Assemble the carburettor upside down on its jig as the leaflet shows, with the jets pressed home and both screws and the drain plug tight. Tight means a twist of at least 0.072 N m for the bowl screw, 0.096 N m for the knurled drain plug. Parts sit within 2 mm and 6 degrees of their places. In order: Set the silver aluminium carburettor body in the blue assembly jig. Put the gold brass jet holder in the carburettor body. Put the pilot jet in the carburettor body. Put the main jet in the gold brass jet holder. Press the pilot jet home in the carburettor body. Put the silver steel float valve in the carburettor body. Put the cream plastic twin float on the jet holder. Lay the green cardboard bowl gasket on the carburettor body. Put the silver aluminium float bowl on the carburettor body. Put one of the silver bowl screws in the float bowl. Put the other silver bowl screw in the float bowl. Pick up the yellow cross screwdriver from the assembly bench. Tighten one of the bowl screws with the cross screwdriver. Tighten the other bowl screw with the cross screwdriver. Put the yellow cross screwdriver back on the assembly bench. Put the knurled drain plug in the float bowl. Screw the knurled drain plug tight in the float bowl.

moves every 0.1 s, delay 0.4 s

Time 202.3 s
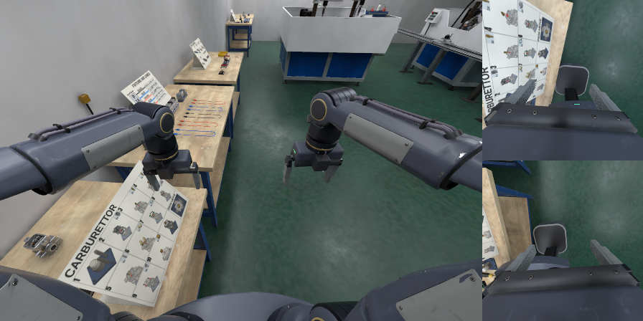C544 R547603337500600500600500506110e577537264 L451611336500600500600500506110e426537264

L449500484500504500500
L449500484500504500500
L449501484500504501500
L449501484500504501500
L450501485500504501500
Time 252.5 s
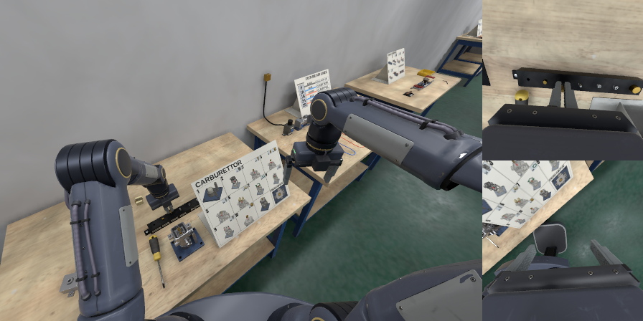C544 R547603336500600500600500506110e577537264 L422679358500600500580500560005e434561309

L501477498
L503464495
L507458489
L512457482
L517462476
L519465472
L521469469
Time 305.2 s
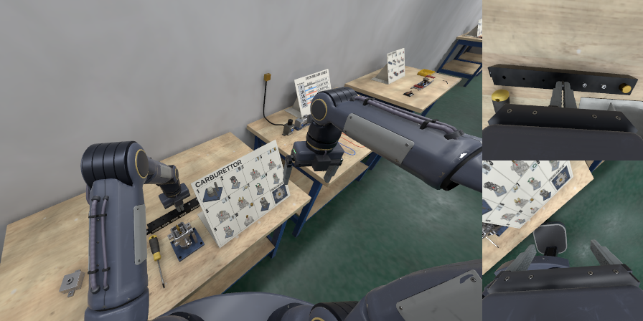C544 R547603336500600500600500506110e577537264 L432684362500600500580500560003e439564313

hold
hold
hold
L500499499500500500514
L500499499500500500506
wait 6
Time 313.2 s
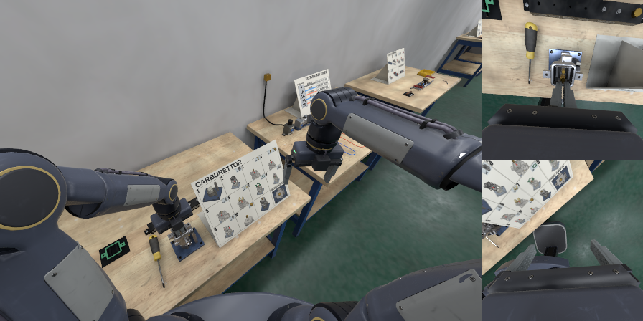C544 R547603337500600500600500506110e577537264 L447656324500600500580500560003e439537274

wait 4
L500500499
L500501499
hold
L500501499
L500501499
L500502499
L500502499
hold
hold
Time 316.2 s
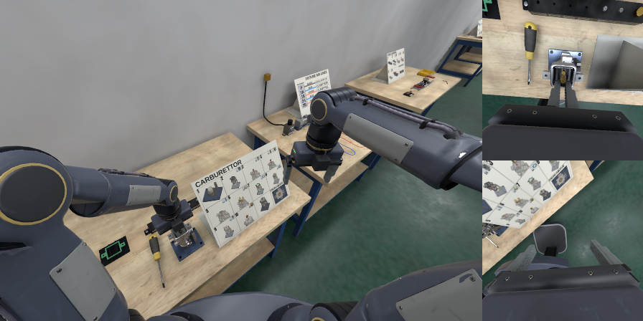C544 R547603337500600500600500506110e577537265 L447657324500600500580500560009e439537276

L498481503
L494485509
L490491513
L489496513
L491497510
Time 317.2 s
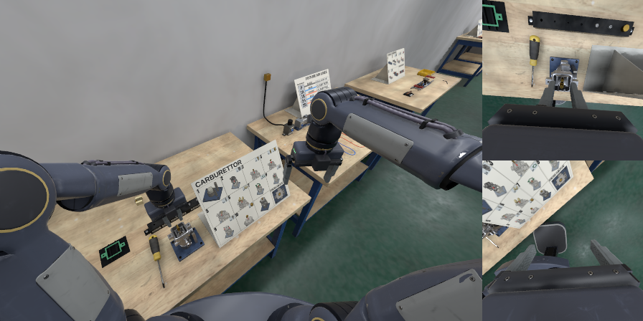C544 R547603337500600500600500506110e577537264 L442649330500600500580500560030e436537273

L499499499
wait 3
L495500503501504500526
L490500507501509500500
L483501511500513500500
L480501514500516500500
L478501516500518500500
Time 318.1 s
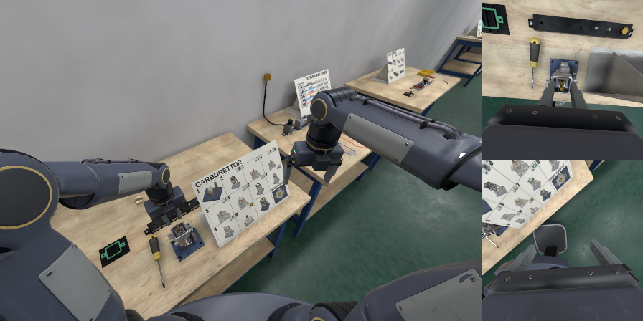C544 R547603337500600500600500506110e577537264 L441649331500600500580500560030e436537274

L477501516500519500500
L478501515500518500500
L478500515500518500500
L478500516501518500500
L478501516501518500500
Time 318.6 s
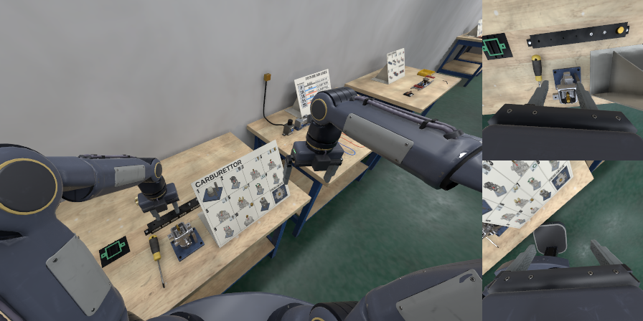C544 R547603337500600500600500506110e577537264 L433650337500600500592500540056e433539278

L478501516500518500500
L478501515500518500500
L477502515500518500500
L477502514501518500500
L477503514501518501500
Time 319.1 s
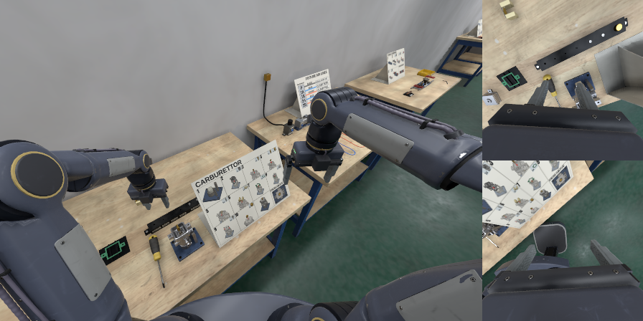C544 R547603337500600500600500506110e577537264 L422651346500600500600500508056e428543284

L476504513501518501500
L476505513500518500500
L476506512500518500500
L476507511500518500500
L476507510500518500500
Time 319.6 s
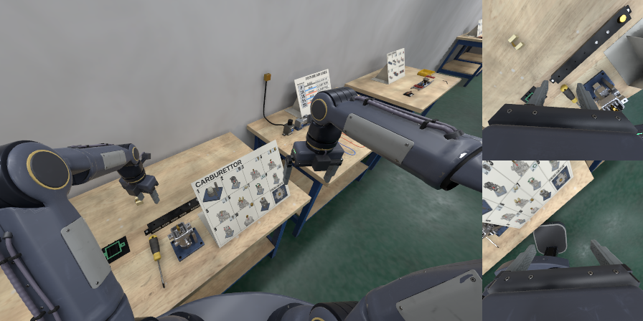C544 R547603336500600500600500506110e577537264 L410652354500600500597500476056e423549290

L476507509501518500500
L476508508501518500500
L475508507500518501500
L476509508500518501500
L475509508501518500500
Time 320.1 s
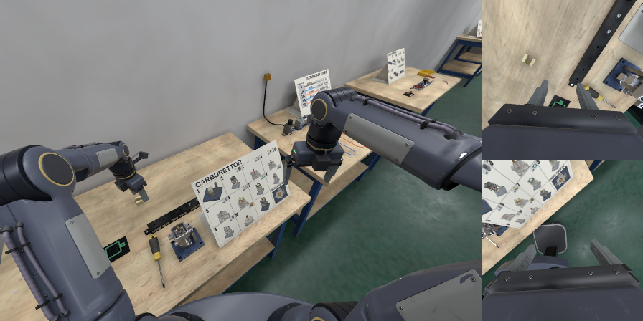C544 R547603336500600500600500506110e577537264 L397655360501600499584499446056e416556296

L476509508501517500500
L479507506500514500500
L485505505500511500500
L489503503500508500500
L495502502501505501500
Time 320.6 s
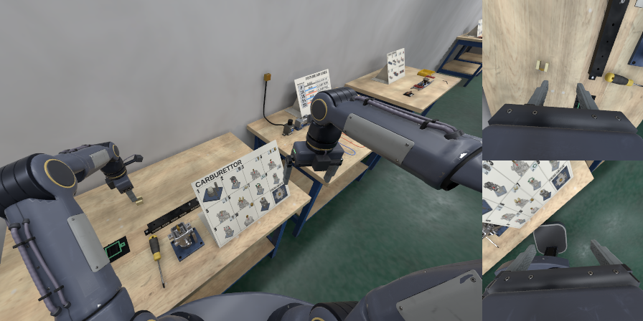C544 R547603336500600500600500506110e577537264 L385660365500600500562500422056e409564300

L498500500
L500499499500501500500
hold
L500499499500500500500
hold
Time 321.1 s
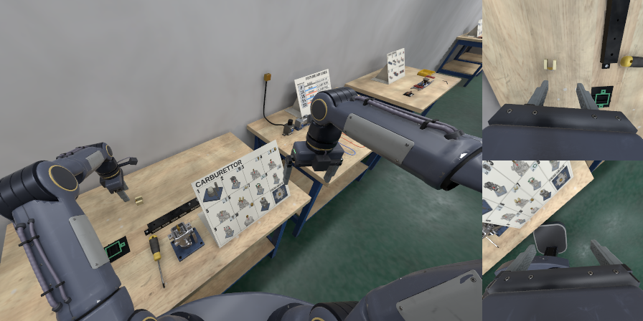C544 R547603336500600500600500506110e577537264 L377663368500600500547500412056e405570302

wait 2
L501504503500500500494
L500509507
L500516512500499500500
L499518515500499500504
L500521517500499500500
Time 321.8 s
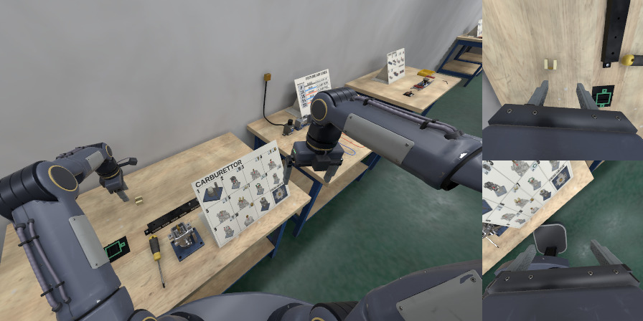C544 R547603336500600500600500506110e577537264 L377663368500600500546500411056e404570302

L500520516
L501522512501499500500
L501524508
L500521504
L500516501
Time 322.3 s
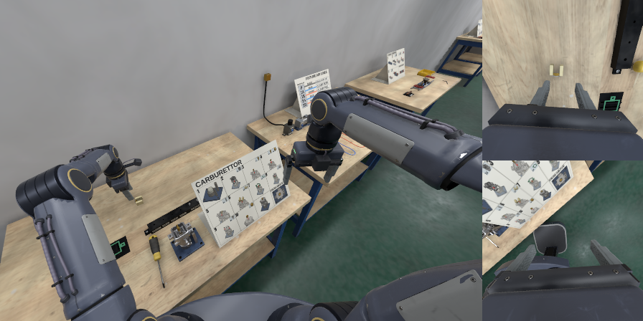C544 R547603336500600500600500506110e577537264 L377671374501600499547499412050e404580309

L500510499500499501500
L501507498
hold
hold
hold
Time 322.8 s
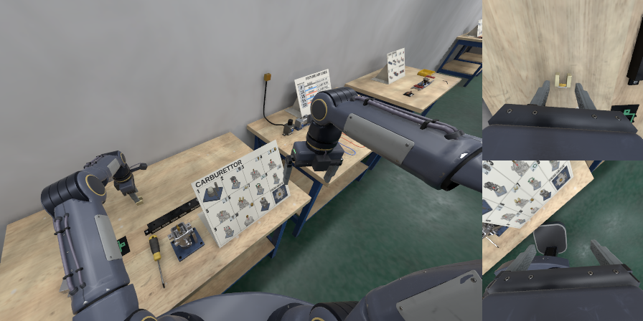C544 R547603336500600500600500506110e577537264 L376682378501600500548500412050e404589313

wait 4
L501504499501501500500
L502508499
L501511499500501500500
L500509499
L500506499
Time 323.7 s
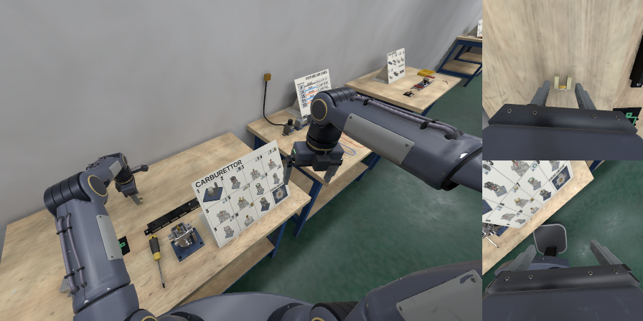C544 R547603336500600500600500506110e577537264 L377684378500600500549500413050e404590314

hold
hold
hold
L501499499
hold
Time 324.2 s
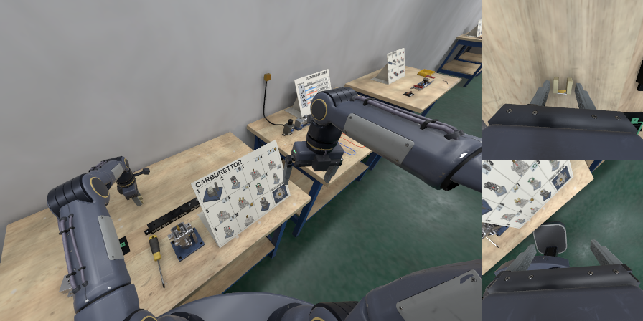C544 R547603336500600500600500506110e577537264 L377689378500600500547500412050e404593314

hold
L501499499500500500496
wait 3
L500499499500500500496
hold
L500499499500500500496
hold
L501499499500500500496
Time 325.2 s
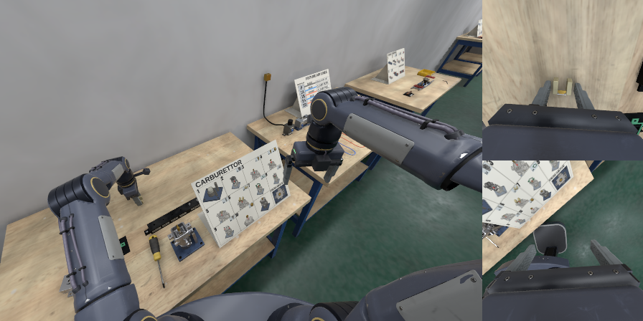C544 R547603336500600500600500506110e577537264 L377689378500600500547500412046e404593314

hold
hold
hold
L500499499500500500496
hold
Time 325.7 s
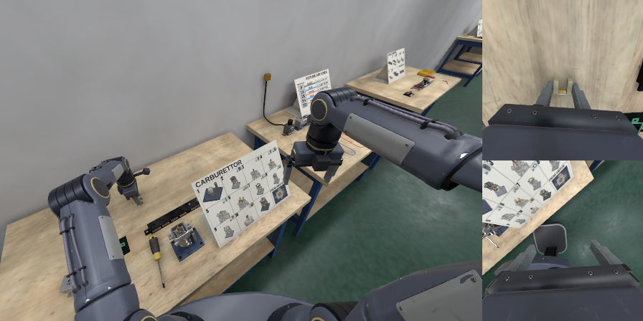C544 R547603336500600500600500506110e577537264 L377689378500600500547500412037e404593314

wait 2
L501488499
L501475499
L503461497
L507456494500499500500
L511459491500496500500e510467490
L514467489500491500500
L515475489500486500500
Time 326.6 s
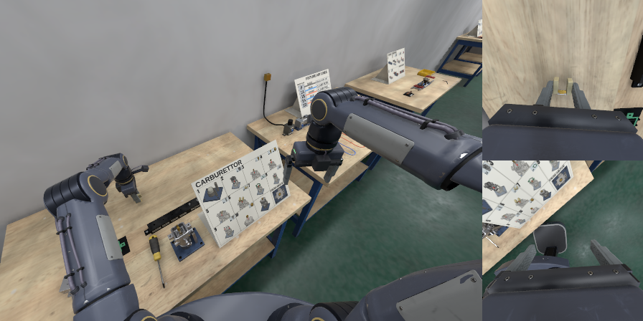C544 R547603336500600500600500506110e577537264 L377683378500600500547500412036e404590313

L514482489500483500500
L515485489500481500500
L516487489500481499500
L516489488500481499500
L517490487500481500500
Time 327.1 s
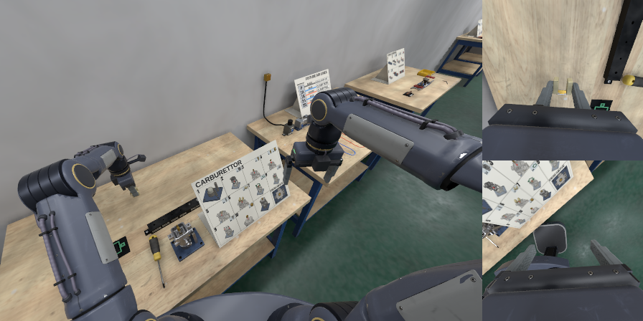C544 R547603336500600500600500506110e577537264 L383666374500600500560500420036e408574308

L518491487500481500500
L518491487499482500500
L517492487499482500500
L518491487500481500500
L518491486500481500500
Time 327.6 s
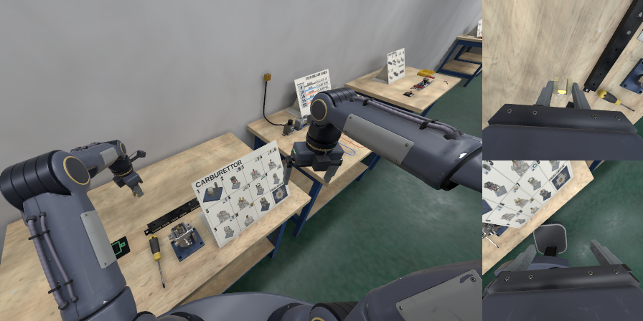C544 R547603336500600500600500506110e577537264 L391660368500600501584500445036e413564303

L518491487500481500500
L517492487500481500500
L517492487500481500500
L517491487500481500500
L517491487500481499500
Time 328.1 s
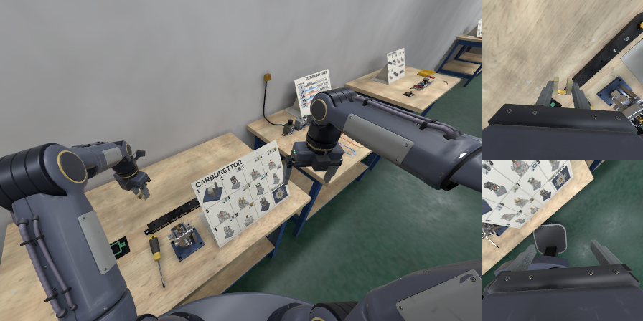C544 R547603336500600500600500506110e577537264 L400656362500600500597500475036e419556299

L518491487500481499500
L517492487499481500500
L517492487499481500500
L517492487500482500500
L517493486500482500500
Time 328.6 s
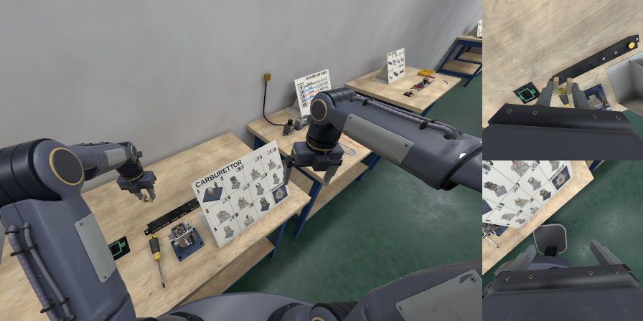C544 R547603336500600500600500506110e577537264 L408652356500600501600500510036e425550293

L518494486500481500500
L517495485500481500500
L519496484500483500500
L526496479500488500500
L532497473
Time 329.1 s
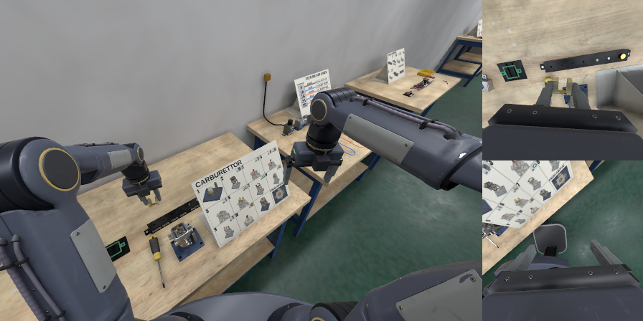C544 R547603336500600500600500506110e577537264 L417649349500600500591500543036e430545287

L537500468
L537503468
L531504472
L524503478
L516501485
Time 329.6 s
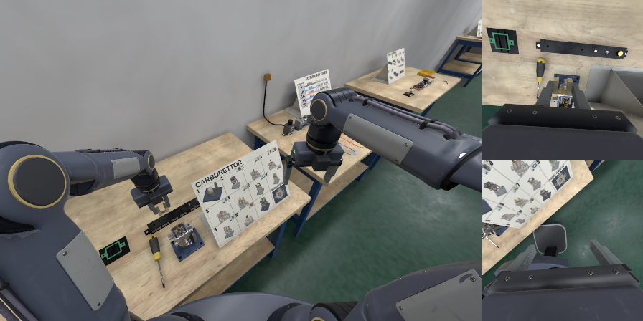C544 R547603336500600500600500506110e577537264 L430647339500600500580500560036e435540279

L510500490
L505500495
hold
L500500499
hold
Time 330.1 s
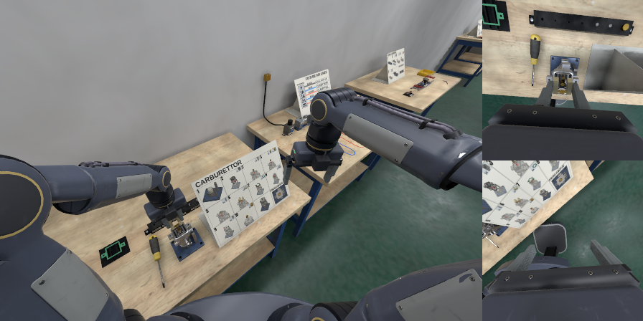C544 R547603337500600500600500506110e577537265 L443649328500600500580500560036e437536271

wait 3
L500501499500499500500
L499503499
L499505499
L499506500
L500506499
L500507499
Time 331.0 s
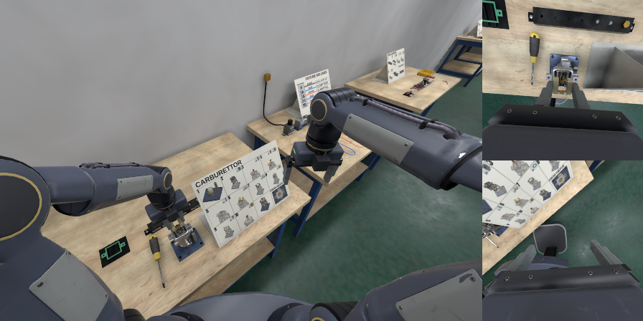C544 R547603337500600500600500506110e577537264 L444649327500600500580500561036e437536271

L500507499
L500507499
L500507499
L500507499
L500506499
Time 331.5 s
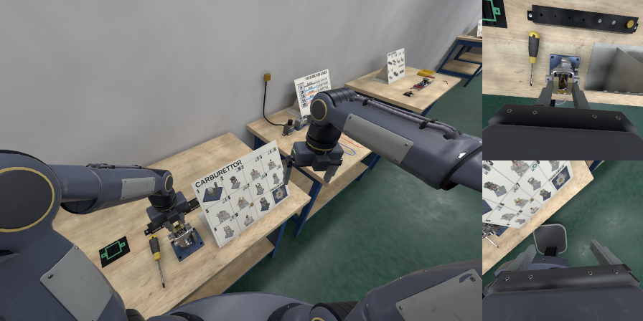C544 R547603337500600500600500506110e577537264 L444652327500600500579500561036e438537274

L500504499
L500502499
L500501499
hold
hold
